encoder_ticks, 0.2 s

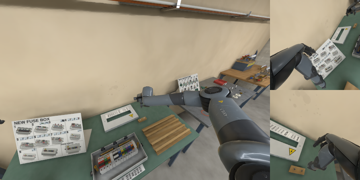R joints 74 57 -96 87 50 -40 72, 707 -215 1046, 0 0 -100, 100 -1 0, 38, tips 16 9 124, 27 84 125, 6 44 77, -13 40 67. L joints -21 74 49 122 91 -84 2, 430 465 1302, 0 0 -100, -97 26 0, 96, tips 17 13 122, 29 -106 123, 6 -107 125, -18 -107 121. Torso joints 830. Base. Head -14 34. Camera 136 -22 1603, 80 -20 -56, -25 -97 0
2895,2700,953,3034,2622,1591,2862,38,16,9,124,27,84,125,6,44,77,-13,40,67,1804,2887,2608,3435,3084,1090,2068,96,17,13,122,29,-106,123,6,-107,125,-18,-107,121,830,0,0,2048,1885,2439

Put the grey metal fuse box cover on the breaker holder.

2895,2700,953,3035,2622,1591,2862,77,17,-10,123,29,103,125,6,81,121,-15,68,115,1804,2887,2608,3435,3084,1090,2068,96,17,13,122,29,-106,123,6,-107,125,-18,-107,121,830,0,0,2048,1885,2438
